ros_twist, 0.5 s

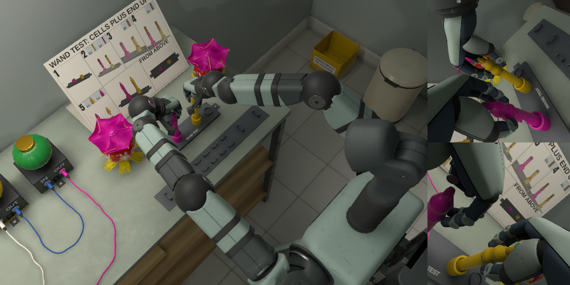R 647 -43 946, 0 0 -100, 99 -14 0, 20, tips 10 21 105, 20 54 106, 6 53 105, -8 34 52. L 646 49 948, 0 0 -100, -28 96 0, 21, tips 13 -22 104, 20 -56 106, 5 -55 105, -8 -33 53. Base. Camera 53 430 2010, 37 -34 -87, -71 -70 -3

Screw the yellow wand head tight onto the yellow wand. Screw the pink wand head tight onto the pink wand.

right_twist: {linear: {x: -0.003, y: 0.002, z: 0.001}, angular: {x: 0.01, y: 0.00, z: 1.41}}
right_gripper: {position: 0.031}
right_thumb: {thumb_x: 0.003, thumb_y: -0.013, thumb_z: -0.001}
right_index: {index_x: 0.000, index_y: 0.011, index_z: 0.000}
right_middle: {middle_x: 0.000, middle_y: 0.015, middle_z: 0.001}
right_ring: {ring_x: 0.000, ring_y: 0.000, ring_z: 0.005}
left_twist: {linear: {x: -0.003, y: -0.002, z: 0.002}, angular: {x: 0.00, y: 0.00, z: 1.42}}
left_gripper: {position: 0.029}
left_thumb: {thumb_x: 0.000, thumb_y: 0.000, thumb_z: 0.000}
left_index: {index_x: 0.000, index_y: -0.001, index_z: 0.001}
left_middle: {middle_x: 0.000, middle_y: 0.000, middle_z: 0.000}
left_ring: {ring_x: 0.000, ring_y: 0.000, ring_z: 0.000}
cmd_vel: {linear: {x: 0.000, y: 0.000}, angular: {z: 0.002}}
